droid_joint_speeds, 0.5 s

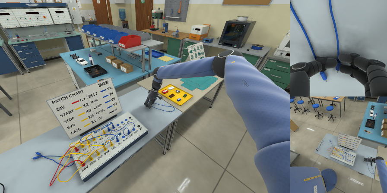R joints 94 18 -122 69 -51 19 6, 947 -75 6, 3 21 -98, -77 63 11, 3, tips 0 -15 158, 15 9 159, -15 13 161. Torso joints 724. Base. Head -2 38. Camera 145 -7 752, 78 -2 -62, -3 -100 0

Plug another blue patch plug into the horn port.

[0.14, -0.03, 0.05, 0.07, -0.25, 0.05, 0.35, 1.00, 0.000, 0.006, -0.002, 0.000, -0.003, -0.002, 0.000, -0.004, -0.002, -0.001, 0.000, 0.000, 0.000, 0.00, 0.00]
